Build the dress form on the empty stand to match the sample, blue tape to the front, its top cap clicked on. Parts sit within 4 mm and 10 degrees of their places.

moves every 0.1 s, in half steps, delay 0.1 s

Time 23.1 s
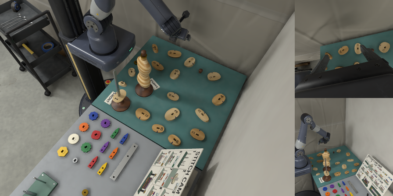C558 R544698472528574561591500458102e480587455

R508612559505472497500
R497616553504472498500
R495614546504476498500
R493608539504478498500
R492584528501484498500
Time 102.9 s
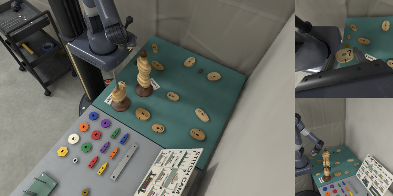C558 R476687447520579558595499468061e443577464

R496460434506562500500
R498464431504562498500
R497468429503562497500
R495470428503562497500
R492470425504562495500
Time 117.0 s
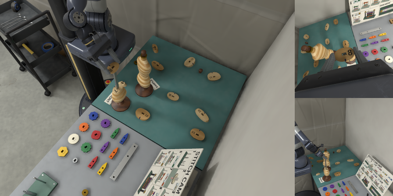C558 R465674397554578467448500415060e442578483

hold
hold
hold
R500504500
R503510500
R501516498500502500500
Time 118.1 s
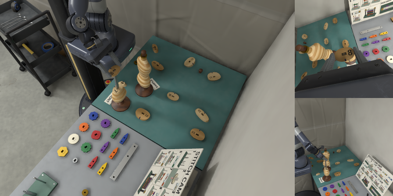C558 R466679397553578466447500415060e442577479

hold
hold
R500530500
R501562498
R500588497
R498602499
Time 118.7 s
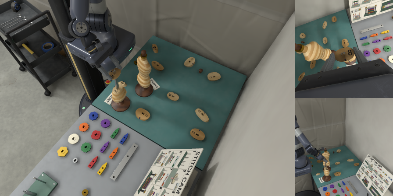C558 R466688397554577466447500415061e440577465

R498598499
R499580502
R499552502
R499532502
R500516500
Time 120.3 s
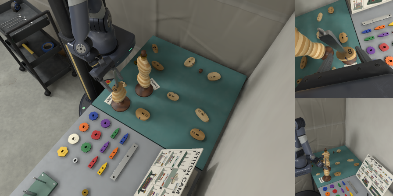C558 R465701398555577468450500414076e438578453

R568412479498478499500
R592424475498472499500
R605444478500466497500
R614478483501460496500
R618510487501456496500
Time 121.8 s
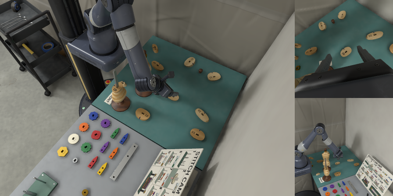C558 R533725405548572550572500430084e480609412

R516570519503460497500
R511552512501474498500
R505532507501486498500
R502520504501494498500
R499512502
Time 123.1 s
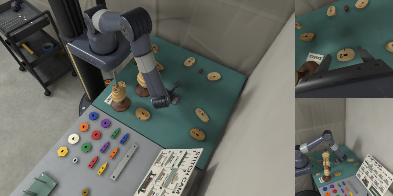C558 R536739408536571561586500449084e489624406

hold
hold
R502518504
R504536508
R504536508500502500500
R500524503
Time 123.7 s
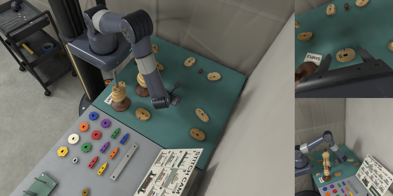C558 R537744409536570561586501449084e491628405

R499514502
R499506502
R499502502
hold
R499498502500500500478
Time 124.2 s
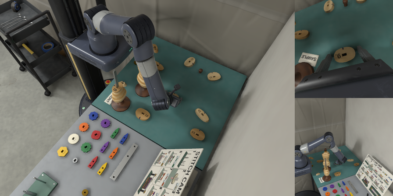C558 R537747409536571561586500448084e492630404

hold
hold
hold
hold
hold
R497490500498500499494
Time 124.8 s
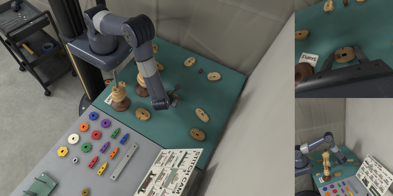C558 R537747409536571561586500448067e492630404

R497472500
R497448500500496500500
R494428498500492500500
R490426497500490500500
R488440498502488501500
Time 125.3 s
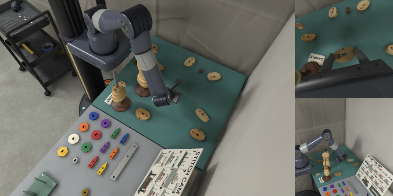C558 R536731409533571562588500453066e488620408

R492464501
R496484502501496498500
hold
R499498502500500500500
hold
hold
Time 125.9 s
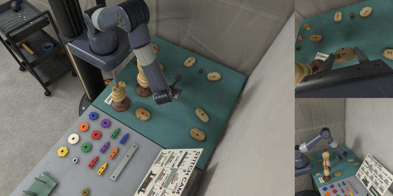C558 R535728409531570564590500456066e487617409

R488482498500496500500
R474462494500490500500
R449444486500478500500
R429434479500468500500
R415426473499460502500
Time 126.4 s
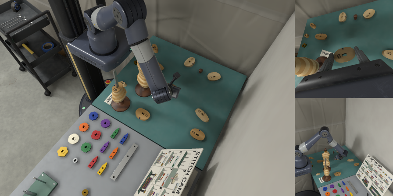C558 R527719407524571567594500466066e481611411

R409420468499456502500
R408418467497454500500
R407416468497452500500
R408414482499448502500
R409412499499442502500
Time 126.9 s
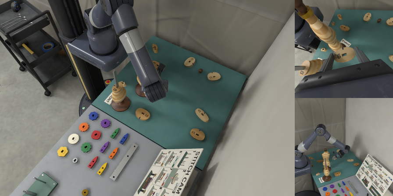C558 R503698398496572569600499507066e472601416

R413416513497438500500
R417420521497436500500
R421424522496436499500
R424428519497436497500
R418442507502440501500
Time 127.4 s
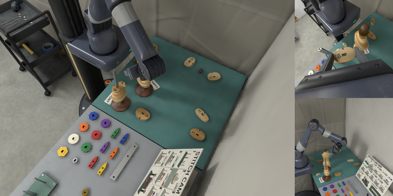C558 R481676402461575553580500560066e464587434

R417462493505448507500
R432486484506462508500
R452506486505476507500
R472516490503486505500
R487516494
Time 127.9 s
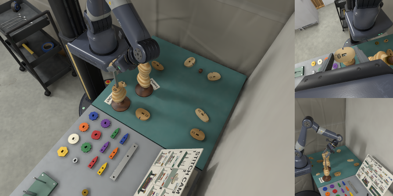C558 R464671400441571539554499584066e461585438

R497512497
R500508500
hold
R499502502
hold
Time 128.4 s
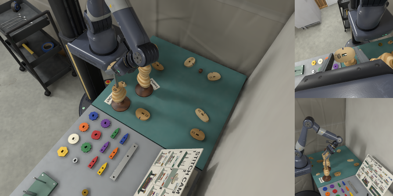C558 R463673399440571538553500585066e461585437

hold
R497504500
R496510499
R496514499
R497518500
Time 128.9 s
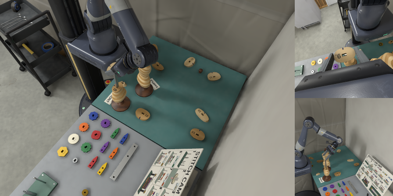C558 R463675399440570538553500585066e462586436

R499518502
R500514500
R499508502
hold
hold
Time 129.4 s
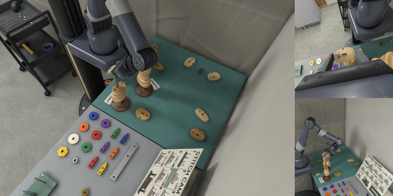C558 R463679399440571538553500585066e462586434

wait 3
R499500502
hold
hold
R497528503
R496558502
R497582500
R497594500
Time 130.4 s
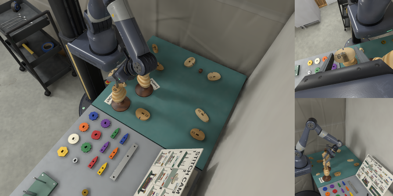C558 R463689399440570538553500585067e466590429

R498588499
R500570500
R501546498
R500526500
R500514500
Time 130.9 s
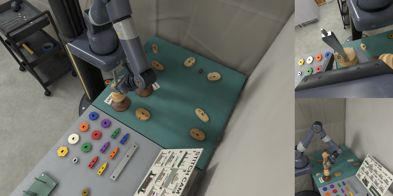C558 R463706399440570538553500585066e471597420

R500508500498500499514
hold
R500500500500500500500
hold
hold
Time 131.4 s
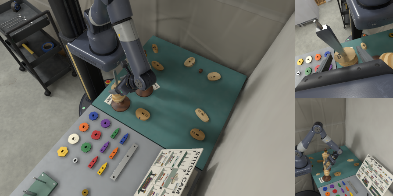C558 R463707399440571538553500585080e472598419

R499498502
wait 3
R514486493500502500500
R533470483500508500500
R556464474503526503500
R574468471503546505489
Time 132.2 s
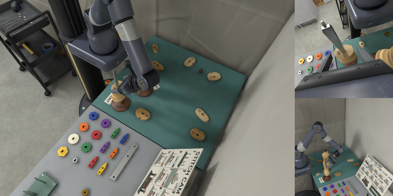C558 R470702396443570543560500580080e473599419

R579480472505560504500
R576494478505564504500
R575504480506566502500
R574512481504568501500
R571516481503568500500
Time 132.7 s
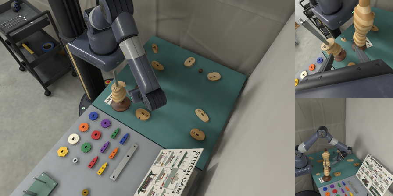C558 R491701389475566571594500533069e474610407

R569520480502568501500
R569522480500568500500
R569522477501568498500
R569526477501568498500
R569530474501570498500
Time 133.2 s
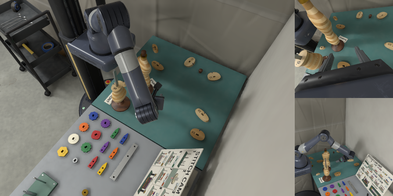C558 R512708382525565571594500466069e471616401

R569532472501570498500
R568532469501568498500
R568534469501568498500
R565534466500568497500
R565534463501568496500
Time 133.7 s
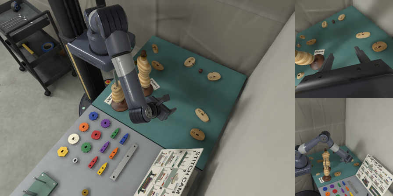C558 R531716373564563544557500418069e470617400

R565534461501568496500
R566536459500570497500
R566536459500570497500
R563534459500570497500
R560534459500566497500
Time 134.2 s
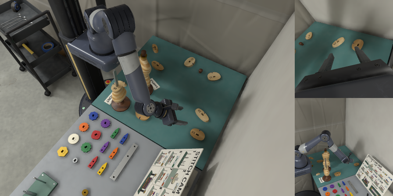C558 R547725363579561503504500400069e478619402

R552534463500562500500
R547534466500558503500
R540530471499550502500
R532530477499542502500
R523526482500532503500
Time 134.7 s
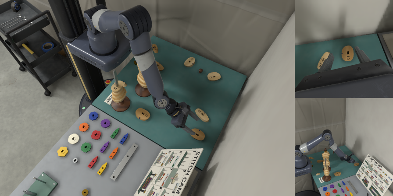C558 R560733354572561466457500410069e491624407

R516522490502520501500
R507516495500512500500
R501514498
R500510500
R502506501500502500500
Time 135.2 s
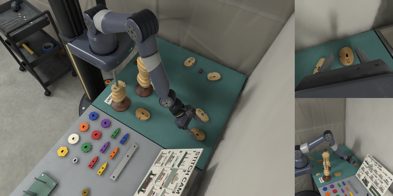C558 R563738352567561459448500415069e495628408

R499502502
hold
hold
hold
R503518497
R507536495500502500500
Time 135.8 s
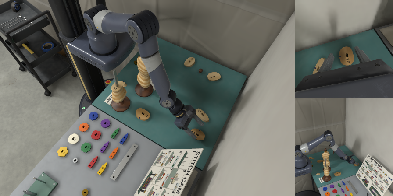C558 R563741352567562458447500415069e496630408

R505536497
R501524498
R498516499
R497508500
R499502502
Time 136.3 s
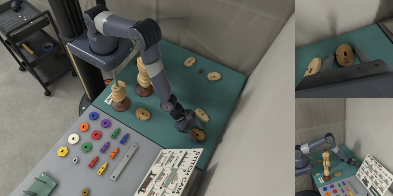C558 R564747351567561458446500416069e498636406

hold
R499498502500500500478
hold
hold
hold
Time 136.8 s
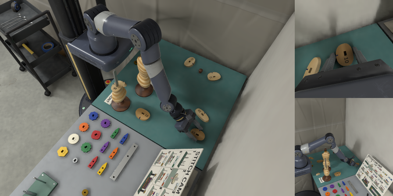C558 R564747351566562458446500416053e498636406

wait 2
R499496502500500500494
R499478502
R496456502500498500500
R488432505498492499500
R479422509498488499500
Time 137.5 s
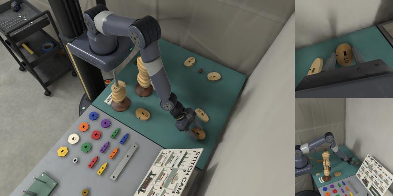C558 R564741352567562458447500415052e495629408

R478434510500488497500
R482454509500488497500
R490478505
hold
hold
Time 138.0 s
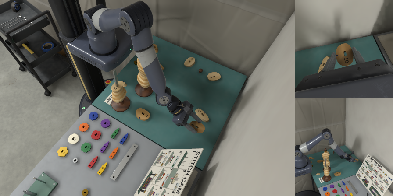C558 R560728354571560464455500411052e490620409

hold
hold
hold
R498496499
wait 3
R492480506500496500500
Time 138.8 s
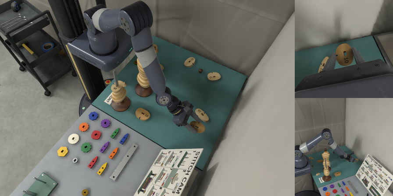C558 R560728353571560464455500411052e490620409

R481460510500490500500
R466440516498480499500
R451428524500468497500
R436418532500460497500
R426416537500456497500
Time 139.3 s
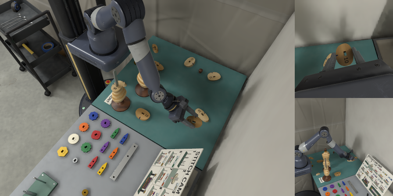C558 R551714357577559477472500404052e477608411

R420416542501454498500
R417422545502454501500
R414428545502456501500
R407430547502454501500
R405432548502456501500
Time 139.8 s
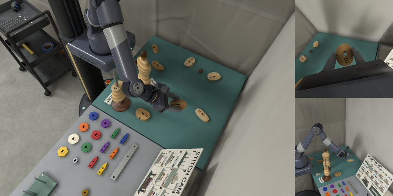C558 R529693369580559510512500401052e460596417

R402434548499456502500
R398440553499456502500
R398448553500456503500
R398452550500456503500
R397456547502456501500
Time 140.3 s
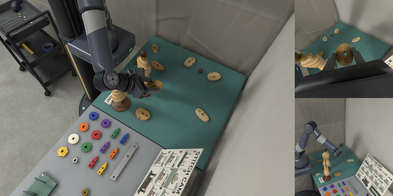C558 R500676383567561542553499415052e448589424

R396464548502458501500
R394470551499458502500
R395480550500460500500
R404490542500464500500
R426502529502472501500
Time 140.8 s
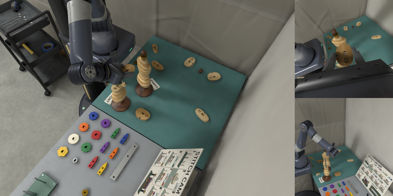C558 R472669395548561562579499439052e442586429

R449512520502480501500
R473516511500488500500
R489516507
R495512503
R499508502
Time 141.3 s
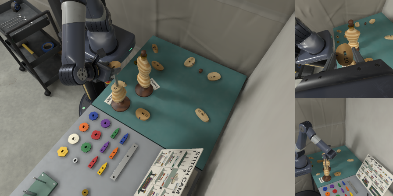C558 R465673398542561567585500447052e440587427

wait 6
R502500501
hold
hold
hold
R499504504
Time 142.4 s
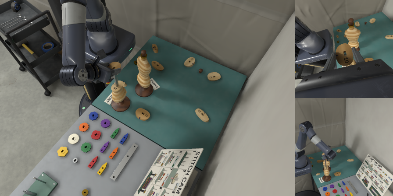C558 R465674398542562567585500447052e440587427

R498510509
R499516507
R499520504
R500518503
R500514500
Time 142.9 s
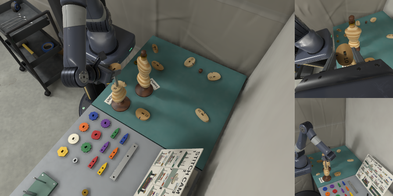C558 R464678399542561567585500447052e440588425

R500508500
hold
hold
R499524502
R499552502
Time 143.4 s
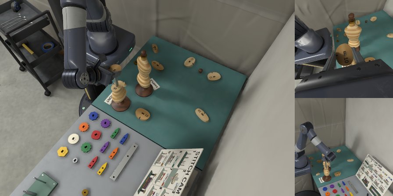C558 R464681399542562567585500447052e440589423

R500574500
R500584500
R500578500
R499562502
R499540502
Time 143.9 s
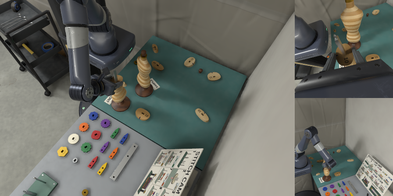C558 R464701399542561567585500447052e440598411

R500524500
R500512500
R500506500500498500514
R500502500
R500500500500500500500
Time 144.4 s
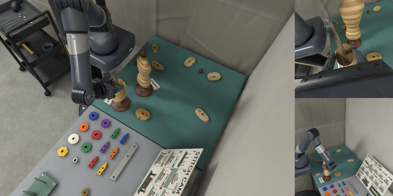C558 R464705399541561567585500448065e440600408

hold
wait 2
R498486487
R499474467499502502500
R519472443
R548476428496504502509
